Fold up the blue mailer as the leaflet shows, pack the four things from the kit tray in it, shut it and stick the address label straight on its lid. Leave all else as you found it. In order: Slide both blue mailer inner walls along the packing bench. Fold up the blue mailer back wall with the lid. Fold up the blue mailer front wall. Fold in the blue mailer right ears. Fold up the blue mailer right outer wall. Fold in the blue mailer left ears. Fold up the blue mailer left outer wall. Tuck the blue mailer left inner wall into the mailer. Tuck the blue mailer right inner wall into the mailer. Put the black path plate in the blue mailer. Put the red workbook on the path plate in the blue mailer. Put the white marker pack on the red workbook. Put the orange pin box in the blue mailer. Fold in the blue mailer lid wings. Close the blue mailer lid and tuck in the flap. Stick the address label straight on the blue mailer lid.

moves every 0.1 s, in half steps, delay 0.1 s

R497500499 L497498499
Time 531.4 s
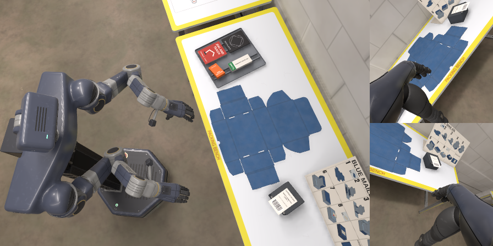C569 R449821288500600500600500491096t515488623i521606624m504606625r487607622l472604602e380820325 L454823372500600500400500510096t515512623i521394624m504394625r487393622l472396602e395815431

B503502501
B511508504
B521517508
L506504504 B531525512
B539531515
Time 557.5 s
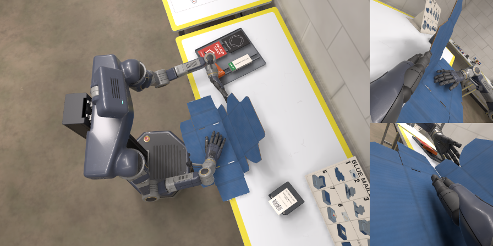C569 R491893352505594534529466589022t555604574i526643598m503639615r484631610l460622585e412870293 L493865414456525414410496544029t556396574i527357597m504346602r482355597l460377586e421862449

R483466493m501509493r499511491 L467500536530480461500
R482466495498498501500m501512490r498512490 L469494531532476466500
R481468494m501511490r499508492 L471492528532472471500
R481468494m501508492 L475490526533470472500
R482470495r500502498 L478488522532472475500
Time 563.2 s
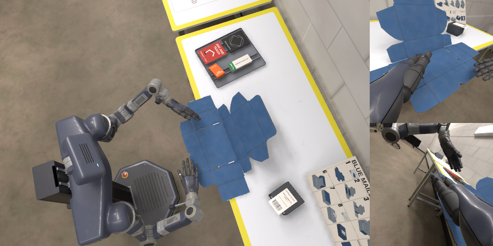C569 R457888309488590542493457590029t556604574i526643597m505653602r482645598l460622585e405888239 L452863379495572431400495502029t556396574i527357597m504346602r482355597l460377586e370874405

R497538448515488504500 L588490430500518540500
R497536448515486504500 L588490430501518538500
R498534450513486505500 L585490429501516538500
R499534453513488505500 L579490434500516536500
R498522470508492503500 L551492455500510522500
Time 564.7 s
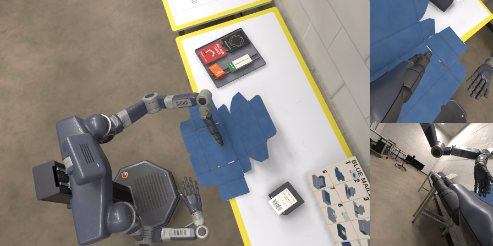C569 R457901292476580556482440578029t556604574i526643597m505653602r482645598l460622585e403888238 L482859354447558438417449523029t556396574i527357597m504346602r482355597l460377586e415844404

R508544539509508491500 L497562499
R510552547509508491500e491506518 L498572501e487526495
R510548547507510492500 L498566501
R506528557506512495500 L497540499
R503506574503514496500 Lr496501501l499499499
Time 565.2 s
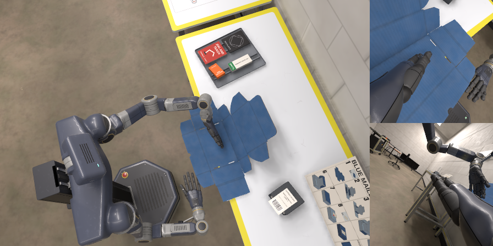C569 R459912302485577562484436575029t556604574i526643597m505653602r482645598l460622585e400889243 L482872354448558438416450523029t556396574i527357597m504346602r489354596l461377586e412850403

R504498581499516498500 L499520498500502509500r493501501
R503496579500516500500 Lr492501502l497500499
R502494577500516500500 Lr490501502
R496488569497516504500 Lr489501501l495499497
R482466536492514515500 Lr488500500l495500499
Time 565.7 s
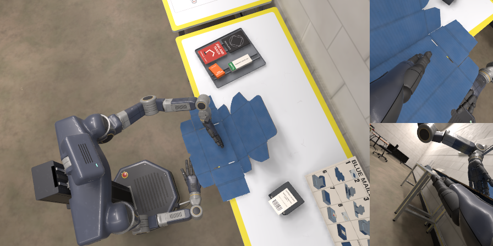C569 R460912323495577564494436577029t556604574i526643597m505653602r482645598l460622585e395891253 L482873355450561439415453522029t556396574i527357597m505346602r491355598l463377586e411851403

R471446501486514525500 Lr487501500l495500499
R470438488482518531500m500501499 Lr486500499l494500499
R473434491481518534500e481496534 L496518497r485500499
R480432496482518536500m500500499r500499501 Lr485501500
R487430502483518533500m500499500r500501498l501501500 Lr484501500
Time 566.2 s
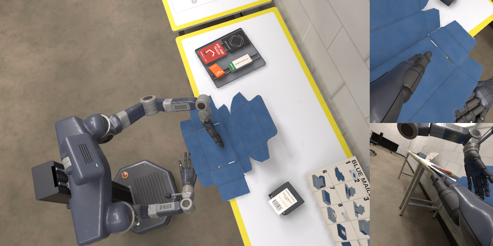C569 R453899326485583554520449584029t556604574i526643597m504653603r482644599l460622585e387890266 L482873354451562439414454523029t556396574i527357597m504346602r489355597l461378585e411851403

R496430504485520532500m500501499l501501500 Lr484502501l495500499
R503434510484522530500m500503497r501502498 Lr483503502
R522442514478520513500r501503496 Lr483503502l495499499
R542448517473516495500 Lr482503502
R561458515473508486500r500503496 Lr481504502l497501501
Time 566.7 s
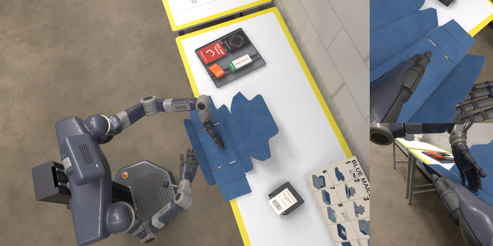C569 R452882327471587541547476585029t556604574i526643597m505652603r483642601l461622586e410887240 L482873354451562439414454523029t556396574i527357597m504346602r487354595l459377584e411851403

R571472509471500481500r500506493 Lr481505503l497500500
R576490500471494477500l499502497 Lr480506504
R578510491476492474500r497505494l498502497 Lr480508506l498501500
R571534485484492477500m500499500r496504495l498501497 Lr480508507
R562552485491494482500l499500499 Lr479509508l499502502
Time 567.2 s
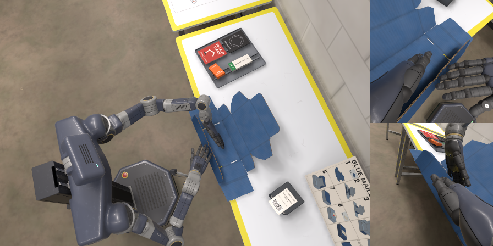C569 R473877328490599514541491591030t556604574i526643597m504654602r486646596l460623585e443870236 L482873354450562439414455524029t556396574i527357597m504346602r485352593l458376583e411851403

R542542490495498489500r495502498 Lr479508506l500502502
Rr495499502l500500501 Lr479510508
R507510496m498501500r494497504l500501499 Lr479511508l501502503
Rm498501500r493498502l500499501 Lr479512509l501502503
R483490502501508511500m497499502r493497503l500499501 Ll501502503
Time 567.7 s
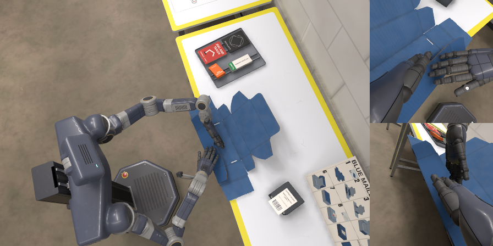C569 R480883326498599512536489593030t556604574i526643597m506654601r487650591l460623584e441871235 L482873354451562439414455524029t556396574i527357597m504346602r484352593l458377584e411851403

R451464509504512522500r492497504 Lr478513509l501502502
R425460510514514529500m499499501r492497504e484514503 Lr478513509l501501501
R411476506523514529500m501500500r495497503 Lr478513510l501499499
R413494482524510526500r497496505 Lr477512509
R420502455518506518500r499496505 Lr477513509
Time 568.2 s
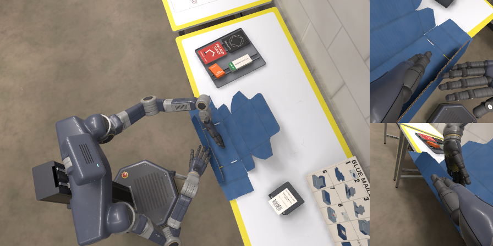C569 R465876328483596525546486587029t556604574i526643597m504653602r478646595l460622585e435876235 L483873354451562439414456524029t556396574i527357597m504346602r484353594l460379587e411851403

R449496434505504511500r502498503 Lr477514510l500499499
R487484419492502506500r504501500e476498474
R511476414482502504500r504502498e527472451 Lr477516512
R524472412478504504500 Lr476517512
R526472413476504505500
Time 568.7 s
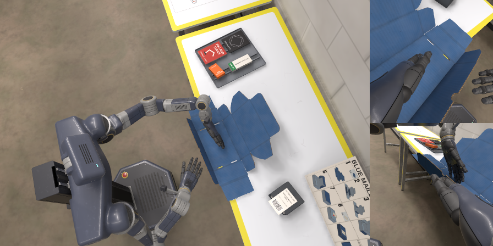C569 R455873310477593528552488584029t556604574i526643597m504653602r481644598l460622585e419882230 L483873354451562439414456524029t556396574i527357597m504346602r484353594l460377585e411851403

R526472413476502505500 Lr477517512
R526472413475502503500r501500500e539442443 Lr477518512
R527472415477504503500e530424425
R520480441483504502500e516436438 Lr477518513
R506492477
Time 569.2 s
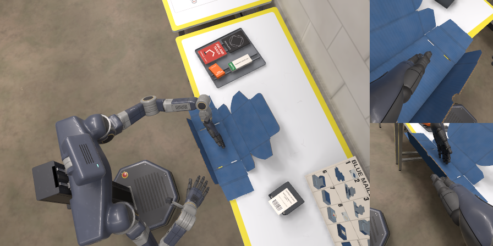C569 R463866285474596508556508583029t556604574i526643597m504653602r482645598l460622585e429867214 L483873354452563439413456524029t556396574i527357597m504346602r484354595l460377585e411851403

R499498498
Lr478519513
hold
Lr478519514
Lr478519514
R500498504 Lr478520514
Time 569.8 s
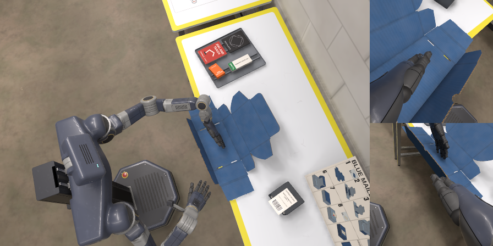C569 R464865282474596505556511582029t556604574i526643597m504653602r483645598l460622585e429863211 L483873354452563439413456524029t556396574i527357597m504346602r484354596l460377585e411851403

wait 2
R498500501
Lr478520514
Rt506494502i499493507m500493507r501492508l502497505
Rt503495503i498496505m500488512r502488511l504497504
Rt504494502i497496505m499487512r503488511l504497504 Lr478521514
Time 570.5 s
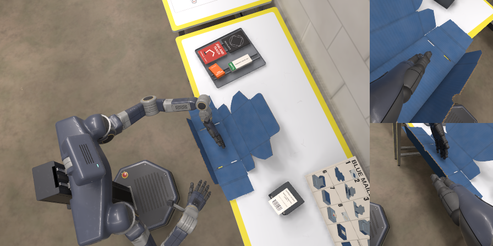C569 R464864282474596505556511582029t557603575i526642599m504652604r483643600l461622586e429863211 L483873354452563439413456524029t556396574i527357597m504346602r484354597l460377585e411851403

Rt509492502i498488510m499486511r502487510l500494506
Rt513490501i500488510m498486510r499486509l494489509
Rt515489501i503487510m497485509r495485508l494488509
Rt515487502i502486508m498485508r496485507l494487508
Rt514484504i501486508m499484507r499485506l495487507
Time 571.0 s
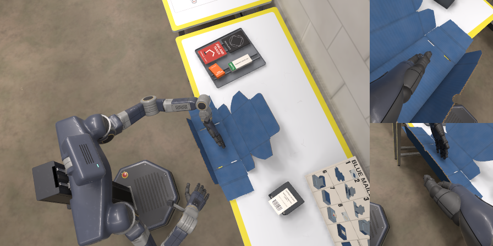C569 R464864282474596505556511582023t571590578i525627612m502629623r483620617l459610598e429863211 L483873354452563439413457524029t556396574i527357597m504346602r484355597l460377585e411851403

Rt511482507i499486507m500484506r501485505l496486506
Rt506481510i499486505m501484505r502485504l499487505 Lr478521514
Rt503480511i499485505m501483504r502484503l502487504
Rt502480510i499485504m501483502r502484502l504488503
Rt502481508i499488503m501483501r502484501l504488503
